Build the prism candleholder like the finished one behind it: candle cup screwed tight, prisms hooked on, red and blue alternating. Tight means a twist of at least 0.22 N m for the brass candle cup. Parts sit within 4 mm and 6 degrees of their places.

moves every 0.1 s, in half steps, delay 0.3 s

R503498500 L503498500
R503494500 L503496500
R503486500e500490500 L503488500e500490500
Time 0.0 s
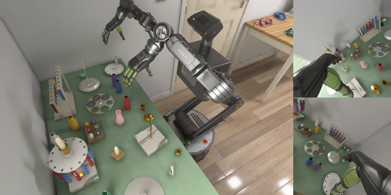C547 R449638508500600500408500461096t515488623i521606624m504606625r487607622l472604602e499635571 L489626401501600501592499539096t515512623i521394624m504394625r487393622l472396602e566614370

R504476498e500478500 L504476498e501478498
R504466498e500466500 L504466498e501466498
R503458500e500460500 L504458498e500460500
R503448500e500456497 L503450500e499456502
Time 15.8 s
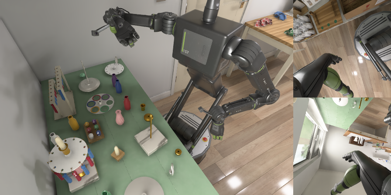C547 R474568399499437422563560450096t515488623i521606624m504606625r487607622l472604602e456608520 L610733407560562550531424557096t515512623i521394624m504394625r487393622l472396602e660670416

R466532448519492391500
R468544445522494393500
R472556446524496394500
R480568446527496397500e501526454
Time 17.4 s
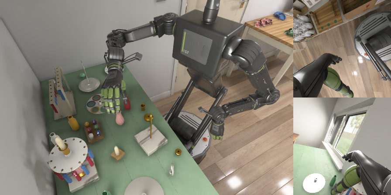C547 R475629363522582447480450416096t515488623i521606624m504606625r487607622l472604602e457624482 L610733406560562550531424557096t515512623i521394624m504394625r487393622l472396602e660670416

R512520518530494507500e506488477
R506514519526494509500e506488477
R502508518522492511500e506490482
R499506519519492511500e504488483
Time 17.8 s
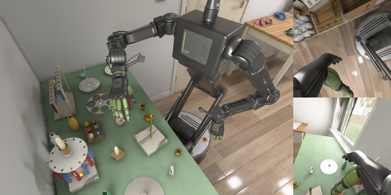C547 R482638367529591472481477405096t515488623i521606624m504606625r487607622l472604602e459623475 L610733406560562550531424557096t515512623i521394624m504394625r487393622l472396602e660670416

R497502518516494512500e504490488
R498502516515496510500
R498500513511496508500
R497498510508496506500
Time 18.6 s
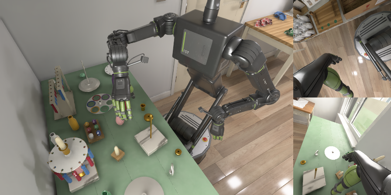C547 R481641373518598497490499401096t515488623i521606624m504606625r487607622l472604602e460619469 L610733406560562550531424557096t515512623i521394624m504394625r487393622l472396602e660670416

R500498503
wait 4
R501496506
hold
hold
hold
Rm500499500
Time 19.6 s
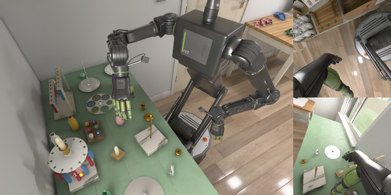C547 R481641374518598499490500401096t515488623i521606624m504606625r487607622l472604602e460618469 L610733406560562550531424557096t515512623i521394624m504394625r487393622l472396602e660670416

Ri498500500m500485500r500492501l500499501
Ri496500500m500453485r500462496l502480507
Ri495500500m501444465r502437471l505448499
Rm502457453r502446450l507437471
Ri498500500m502481463r502472451l505457452
Rm501495482r501495472l502486460
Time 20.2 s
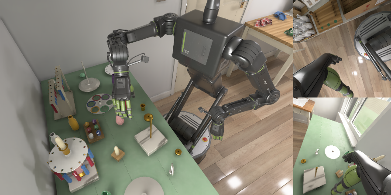C547 R481641374518598498490500401093t515488623i519606624m504587624r487594623l472600605e460618469 L610733406560562550531424557096t515512623i521394624m504394625r487393622l472396602e660670416

Rm501499494l500500484
Rr500501497l501500498
R501508506t500511501i500489501r500500498l501500497
R505524511498502499500
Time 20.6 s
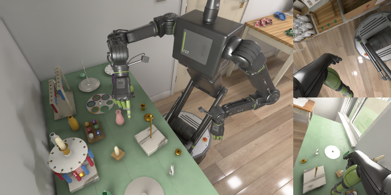C547 R481641374518598498490500401071t515488623i516605624m506544576r490540570l478538565e460618469 L610733406560562550531424557096t515512623i521394624m504394625r487393622l472396602e660670416

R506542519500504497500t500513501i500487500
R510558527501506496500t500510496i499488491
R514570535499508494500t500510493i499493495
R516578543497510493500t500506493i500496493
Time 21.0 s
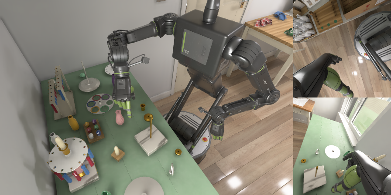C547 R482643375518598498489500401059t515496624i516596625m507544574r490540566l479539560e460620470 L610733406560562550531424557096t515512623i521394624m504394625r487393622l472396602e660670416

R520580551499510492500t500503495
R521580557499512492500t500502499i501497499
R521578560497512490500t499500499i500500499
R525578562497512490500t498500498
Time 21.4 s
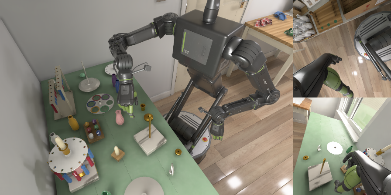C547 R484658382521598496483500401041t515509619i515585619m507544574r490540566l479539560e459629479 L610733406560562550531424557096t515512623i521394624m504394625r487393622l472396602e660670416

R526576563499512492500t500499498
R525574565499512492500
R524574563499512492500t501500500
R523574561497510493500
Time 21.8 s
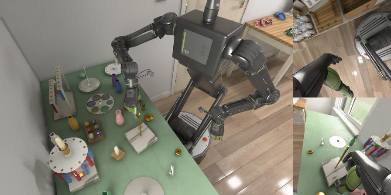C547 R490676394528596492474500403039t515510616i515584617m507544574r490540566l479539560e459640494 L610733406560562550531424557096t515512623i521394624m504394625r487393622l472396602e660670416

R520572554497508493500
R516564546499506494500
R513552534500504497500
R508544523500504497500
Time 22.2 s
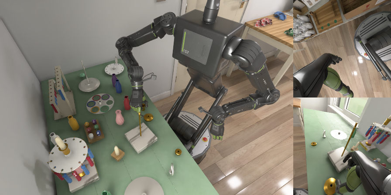C547 R495693407532594488466500406040t515509615i515584616m507544574r490540566l479539560e463648509 L610733406560562550531424557096t515512623i521394624m504394625r487393622l472396602e660670416

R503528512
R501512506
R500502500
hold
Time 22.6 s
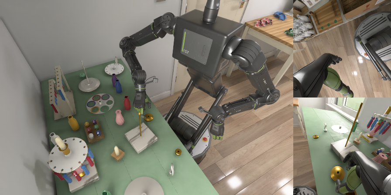C547 R498705415535593486463500407039t515510615i515584616m507544574r490540566l479539560e468653517 L610733407560562550531424557096t515512623i521394624m504394625r487393622l472396602e660670416

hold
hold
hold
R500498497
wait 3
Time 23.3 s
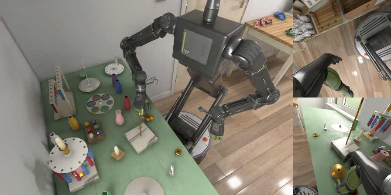C547 R498707416535593486462500407039t515510615i515584616m507544574r490540566l479539560e468653518 L610733407560562550531424557096t515512623i521394624m504394625r487393622l472396602e660670416

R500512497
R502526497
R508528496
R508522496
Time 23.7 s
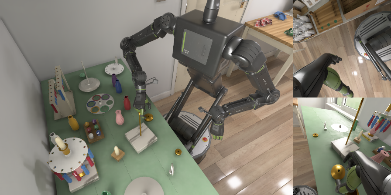C547 R498707415535593486462500407039t515510615i515584616m507544574r490540566l479539560e468653517 L610733407560562550531424557096t515512623i521394624m504394625r487393622l472396602e660670416

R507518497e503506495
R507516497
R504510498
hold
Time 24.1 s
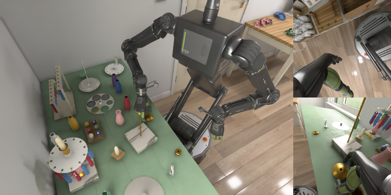C547 R499713414535593486462500407039t515510615i515584616m507544574r490540566l479539560e470656516 L610733406560562550531424557096t515512623i521394624m504394625r487393622l472396602e660670416

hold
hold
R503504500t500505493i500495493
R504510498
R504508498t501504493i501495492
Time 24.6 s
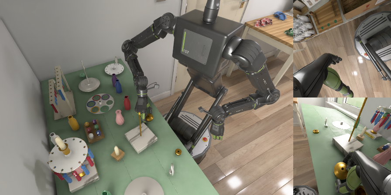C547 R500715414535593486462500407039t515510615i515584616m507544574r490540566l479539560e470657515 L610733406560562550531424557096t515512623i521394624m504394625r487393622l472396602e660670416

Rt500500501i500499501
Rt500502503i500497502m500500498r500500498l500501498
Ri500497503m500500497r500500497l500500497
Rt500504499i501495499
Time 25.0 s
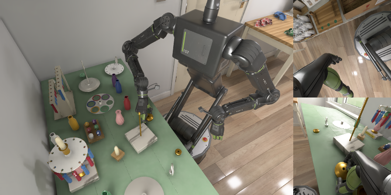C547 R501716414535593486462500407033t516514608i516580609m507544574r490540566l479539560e471658515 L610733406560562550531424557096t515512623i521394624m504394625r487393622l472396602e660670416

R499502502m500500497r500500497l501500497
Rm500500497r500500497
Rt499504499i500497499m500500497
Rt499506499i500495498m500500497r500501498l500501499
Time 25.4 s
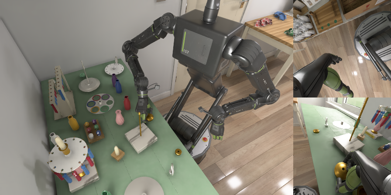C547 R501716414535593486462500407033t516513611i516580611m507544571r490540563l479539557e471658515 L610733407560562550531424557096t515512623i521394624m504394625r487393622l472396602e660670416

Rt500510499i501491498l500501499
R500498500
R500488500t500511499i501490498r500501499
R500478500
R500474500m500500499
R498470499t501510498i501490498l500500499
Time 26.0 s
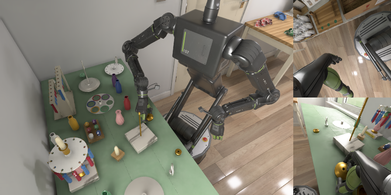C547 R501716414535593486462500407032t515514610i516579610m507544567r490541560l479540554e471658515 L610733407560562550531424557096t515512623i521394624m504394625r487393622l472396602e660670416

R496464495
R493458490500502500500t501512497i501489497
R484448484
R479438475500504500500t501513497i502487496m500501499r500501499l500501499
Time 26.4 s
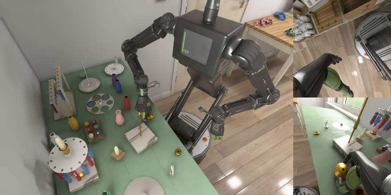C547 R501711414535593486462500407031t515515610i515578610m507544566r490541559l479540554e470656515 L610733406560562550531424557096t515512623i521394624m504394625r487393622l472396602e660670416

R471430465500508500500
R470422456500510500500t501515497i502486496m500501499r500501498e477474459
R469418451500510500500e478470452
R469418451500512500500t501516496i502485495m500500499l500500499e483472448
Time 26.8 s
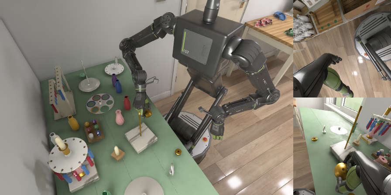C547 R497700410534593485460500408031t515515610i515578610m507544566r490542559l478541553e467653513 L610733407560562550531424557096t515512623i521394624m504394625r487393622l472396602e660670416

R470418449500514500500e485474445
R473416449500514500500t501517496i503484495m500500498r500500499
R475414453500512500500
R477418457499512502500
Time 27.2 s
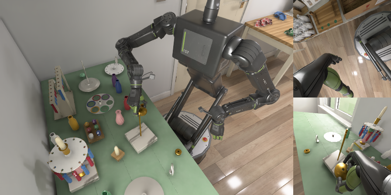C547 R491683400533593482453500412031t515515611i515578610m507545565r490543557l478541552e462647503 L610733406560562550531424557096t515512623i521394624m504394625r487393622l472396602e660670416

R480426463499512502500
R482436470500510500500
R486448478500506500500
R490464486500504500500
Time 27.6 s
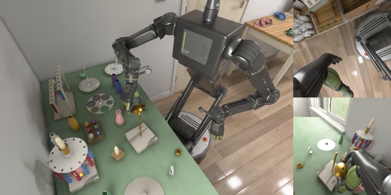C547 R485665389531593479444500417031t515515611i516578611m507545563r490543556l478541551e460641490 L610733406560562550531424557096t515512623i521394624m504394625r487393622l472396602e660670416

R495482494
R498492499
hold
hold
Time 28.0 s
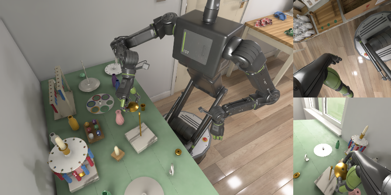C547 R481654384530593478440500420031t515515611i516578611m507545563r490543556l478541551e459635483 L610733406560562550531424557096t515512623i521394624m504394625r487393622l472396602e660670416

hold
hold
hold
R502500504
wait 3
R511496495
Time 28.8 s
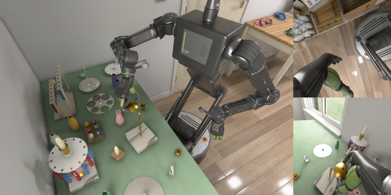C547 R481653384530593477440500420031t515515611i516578611m507545563r490543556l478541551e459635483 L610733406560562550531424557096t515512623i521394624m504394625r487393622l472396602e660670416

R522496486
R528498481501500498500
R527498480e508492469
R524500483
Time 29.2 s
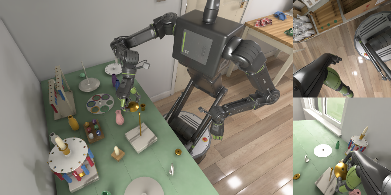C547 R483653383530593477440500420031t515515611i516578611m507545563r490543556l478541551e459635482 L610733406560562550531424557096t515512623i521394624m504394625r487393622l472396602e660670416

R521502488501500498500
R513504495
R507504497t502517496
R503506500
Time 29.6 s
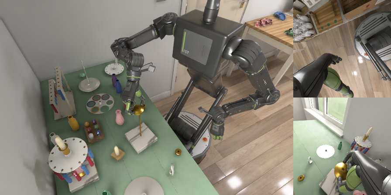C547 R488654379531592478440501420031t515515611i516578611m507545563r490543556l478541551e461635477 L610733406560562550531424557096t515512623i521394624m504394625r487393622l472396602e660670416

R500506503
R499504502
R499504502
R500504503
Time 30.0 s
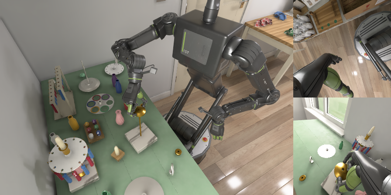C547 R490655378532592479440502420031t516515611i516578611m507545563r490543556l478541551e462636475 L610733406560562550531424557096t515512623i521394624m504394625r487393622l472396602e660670416

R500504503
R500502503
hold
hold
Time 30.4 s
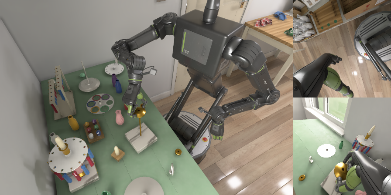C547 R490657378532592479440502420031t516515611i516578611m507545563r490543556l478541551e462636475 L610733406560562550531424557096t515512623i521394624m504394625r487393622l472396602e660670416

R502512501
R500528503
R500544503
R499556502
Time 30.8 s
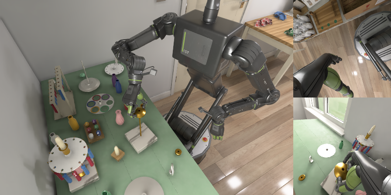C547 R490657378532592479440502420031t516515611i516578611m507545563r490543556l478541551e462637475 L610733406560562550531424557096t515512623i521394624m504394625r487393622l472396602e660670416

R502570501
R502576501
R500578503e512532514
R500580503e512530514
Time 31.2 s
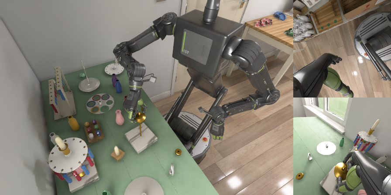C547 R490668378532592479440502420031t516515611i516578611m507545563r490543556l478541551e464642477 L610733406560562550531424557096t515512623i521394624m504394625r487393622l472396602e660670416

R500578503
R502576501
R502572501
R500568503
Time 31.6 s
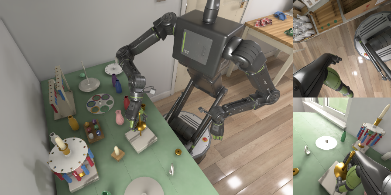C547 R490686378532592479440503420031t516515611i516578611m507545563r490543556l478541551e466649480 L610733406560562550531424557096t515512623i521394624m504394625r487393622l472396602e660670416

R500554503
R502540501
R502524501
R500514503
